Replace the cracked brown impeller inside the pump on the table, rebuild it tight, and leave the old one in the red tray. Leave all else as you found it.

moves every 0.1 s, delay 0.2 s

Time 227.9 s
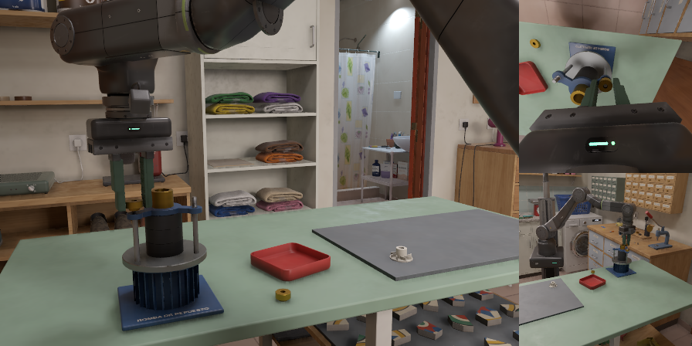C509 R453537407499600500414499449025e522464345

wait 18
R501499499500493500500
R501499499500478500500
R501499499500466500500
R501499499501462500500
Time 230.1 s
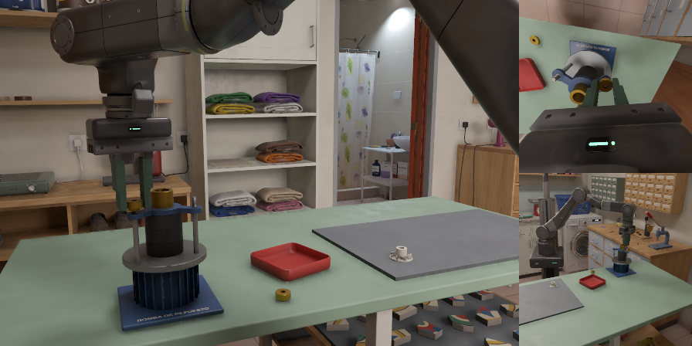C509 R453537407499600500423499436025e522464345

R501499499501462500500
R501499499500462500500
R501499499500461500500
R501499499500461500500
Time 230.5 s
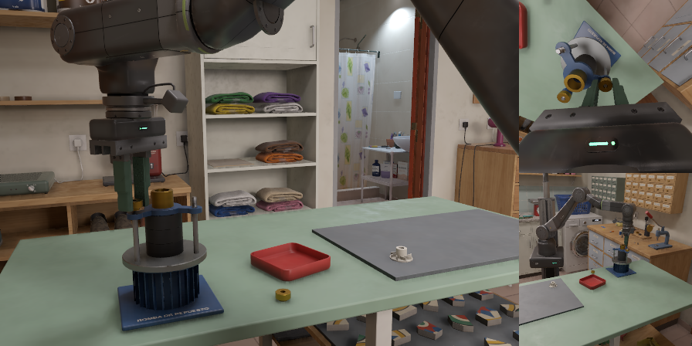C509 R453537407499600500472500404025e522464345

R501499499501462500500
R501499499501462500500
R501499499500462500500
R501499499500461500500
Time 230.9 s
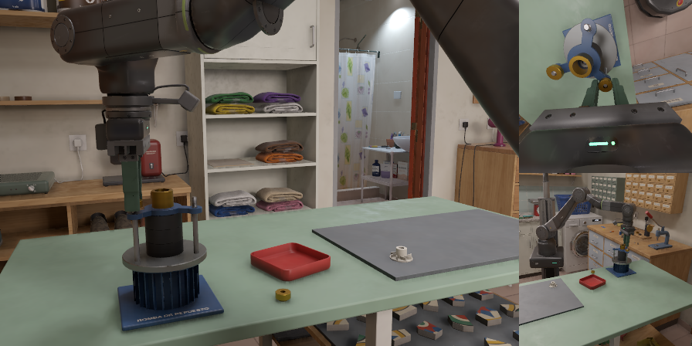C509 R453537407499600500531500405025e522464345

R501499499500461500500
R501499499501462500500
R501499499501462500500
R501499499500461500500
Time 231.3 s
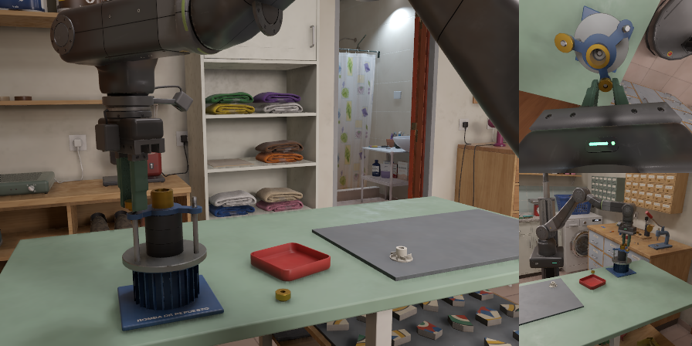C509 R453537407500600500574500433025e522464345

R501499499500461500500
R501499499500462500500
R501499499500462500500
R501499499500462500500
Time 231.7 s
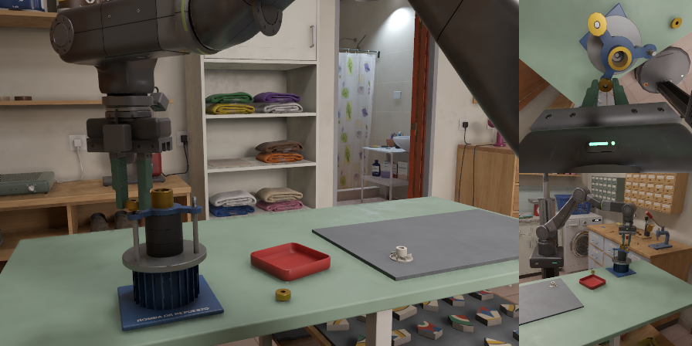C509 R453537407500600500600500494025e522465345

R501498499500461500500
R501498499500467500500
R501499499500483501500
hold
